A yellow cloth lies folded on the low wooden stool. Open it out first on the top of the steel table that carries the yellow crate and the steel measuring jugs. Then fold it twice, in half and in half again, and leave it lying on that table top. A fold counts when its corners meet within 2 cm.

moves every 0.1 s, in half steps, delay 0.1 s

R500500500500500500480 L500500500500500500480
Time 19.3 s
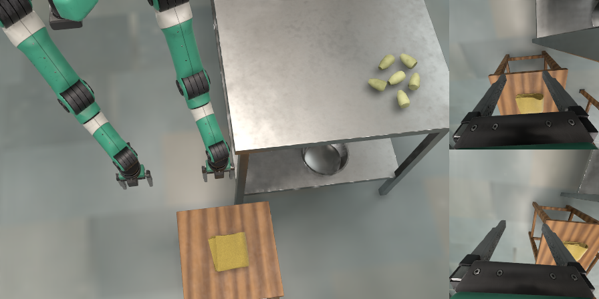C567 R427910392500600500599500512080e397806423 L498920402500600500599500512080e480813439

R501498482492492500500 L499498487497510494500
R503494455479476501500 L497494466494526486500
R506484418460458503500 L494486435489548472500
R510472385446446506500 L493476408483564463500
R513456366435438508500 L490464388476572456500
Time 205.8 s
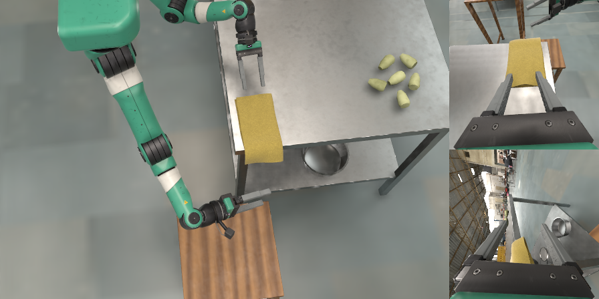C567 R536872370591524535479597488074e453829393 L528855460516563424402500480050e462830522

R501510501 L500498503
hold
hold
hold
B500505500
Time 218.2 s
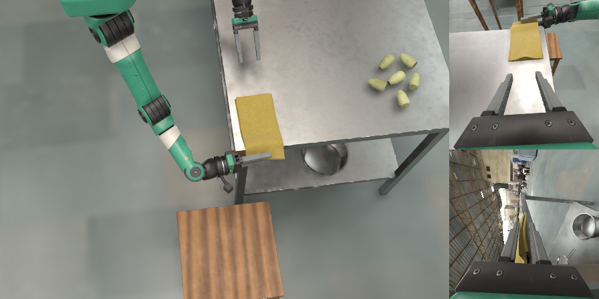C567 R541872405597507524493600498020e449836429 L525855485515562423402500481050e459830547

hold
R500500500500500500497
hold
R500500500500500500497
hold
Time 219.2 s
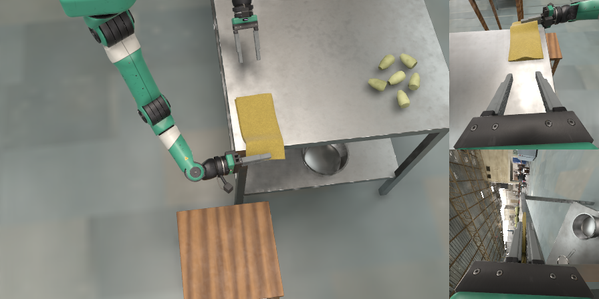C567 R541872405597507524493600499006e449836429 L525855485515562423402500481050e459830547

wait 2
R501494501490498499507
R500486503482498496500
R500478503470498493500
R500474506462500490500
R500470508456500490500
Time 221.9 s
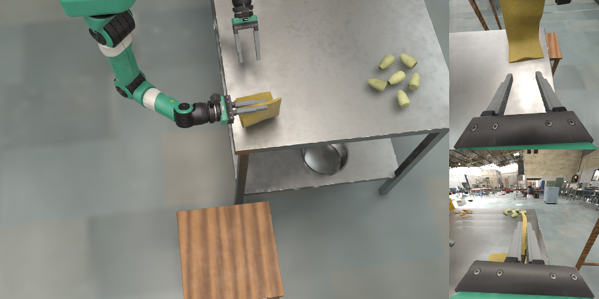C567 R535834435598504518517508402007e427845458 L525855485515563423402500481050e459830547

R493456547484498496500
R494470534489500497500
R496480524492500497500
R497488514
hold
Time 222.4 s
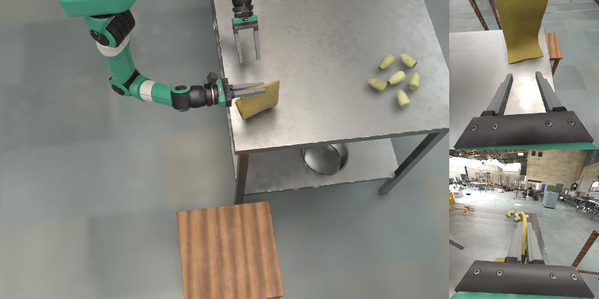C567 R534826443598504517518497402007e423844460 L525855485515563423402500481050e459830547

hold
hold
hold
hold
hold
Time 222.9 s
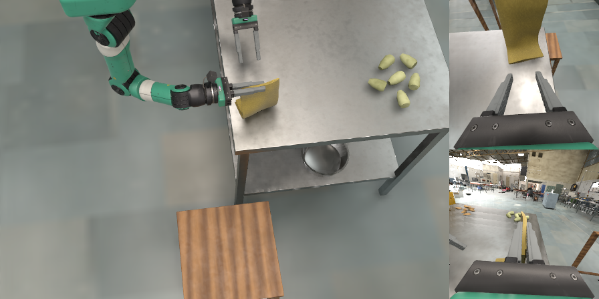C567 R534826444598503518518497402007e423844460 L525855485515562423402500481050e459830547

hold
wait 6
R500480503500500494500
R500462506501500490500
R500454506501498490500
R500462506501498490500
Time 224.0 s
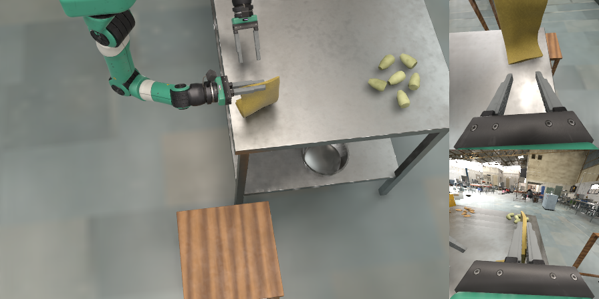C567 R534823444598501517517497402007e423844460 L525855485515562423402500481050e459830547

R500476503
hold
hold
hold
hold
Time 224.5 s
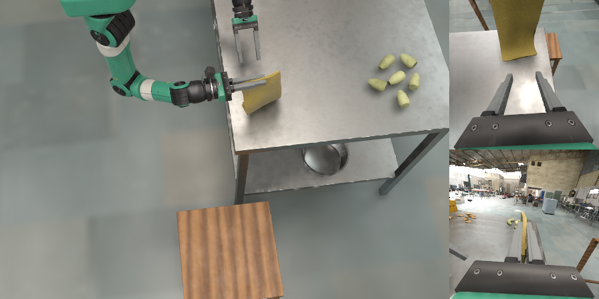C567 R534818445598496518518497402007e424844460 L525855485515562423402500481050e459830547

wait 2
R510512496499496504500
R521528490497490508500
R534546483496484513500
R540558477496482516500
R538564473494484514500
R531568472492486511500
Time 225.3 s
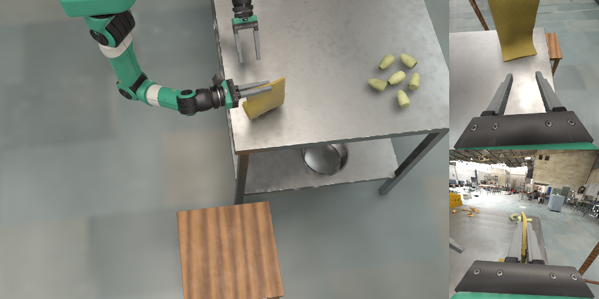C567 R539825443596503526526496404007e431844455 L525855485515562423402500481050e459830547

R523572477489490506500
R516576484484494501500
R504578501482496499500
R496576518479498496500
R489572534482500496500
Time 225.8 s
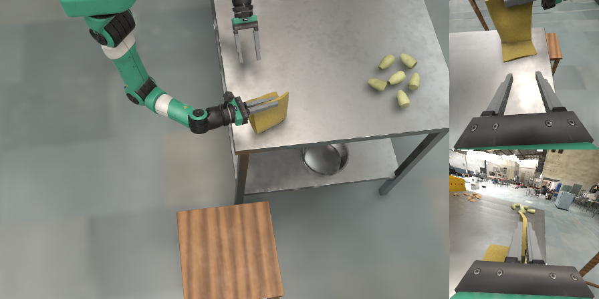C567 R544841438594509533534489407007e436844451 L525855485515562423402500481050e459830547

R483566545487500496500
R482562550492500497500
R482558552493500499500
R484548547
R487538538
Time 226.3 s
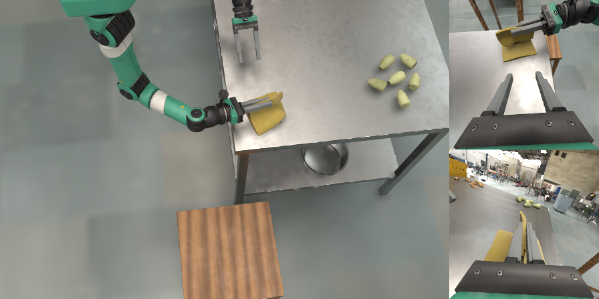C567 R540857449594509532533478408007e428845457 L525855485515563423402500481050e459830547

R490528527
R494520517
R496512510
hold
hold
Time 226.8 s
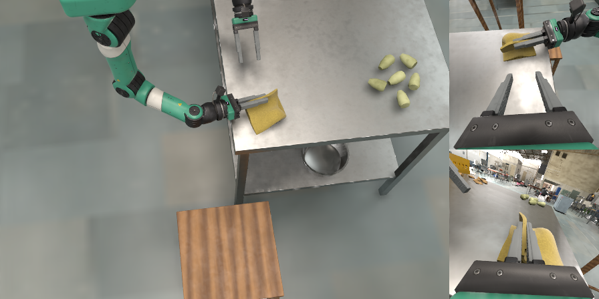C567 R538862454594509532533477408007e426845458 L525855485515563423402500481050e459830547

hold
R503500500500506500500
R507500501500510500500
R508500503500512500500
R506498503500510500500
R503498500
